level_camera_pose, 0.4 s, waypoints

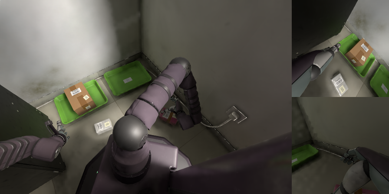R 157 922 487, -57 71 42, 54 -7 84, 114, tips 15 -24 137, 21 109 140, 4 109 141, -12 110 136, -28 108 120. L -380 739 280, 42 55 73, 82 -58 -4, 32, tips 61 -118 83, 27 -159 110, 4 -171 116, -18 -161 111, -41 -134 99. Camera 1032, 0 85 52, 100 0 0
R539730372443571542554493584114t500500500i500500500m500500500r500500500l500500500 L405685320542555573582442496032t500500500i500500500m500500500r500500500l500500500

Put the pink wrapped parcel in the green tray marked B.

R556731356444572542546485587114t500500501m501500500r500501500l500503498 L405685320542555573582442496031t500501501i500501501m501500500r500501501l499497495
